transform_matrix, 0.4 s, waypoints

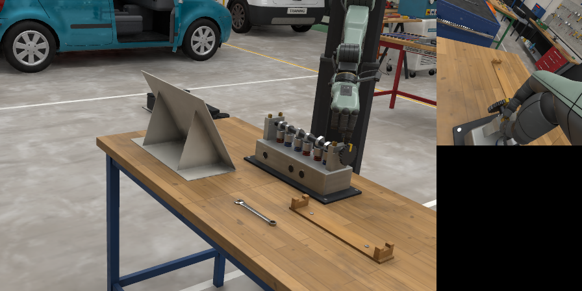R 762 3 1045, 0 1 -100, 100 2 0, 0, tips 18 42 148, 23 67 150, 8 54 76, -14 52 68. Base. Camera 2314 -58 1549, -92 -20 -35, -23 97 7
matrix: -0.024 1.000 0.000 0.762 1.000 0.024 0.013 0.003 0.013 0.000 -1.000 1.045; gripper: 0.000; thumb: 0.018 0.042 0.148; index: 0.023 0.067 0.150; middle: 0.008 0.054 0.076; ring: -0.014 0.052 0.068
base: 0.000 0.000 0.000

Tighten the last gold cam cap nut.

matrix: 0.408 0.913 -0.006 0.761 0.913 -0.408 0.007 0.004 0.004 -0.009 -1.000 1.046; thumb: 0.025 0.065 0.140; index: 0.026 0.047 0.141; middle: 0.008 0.053 0.077
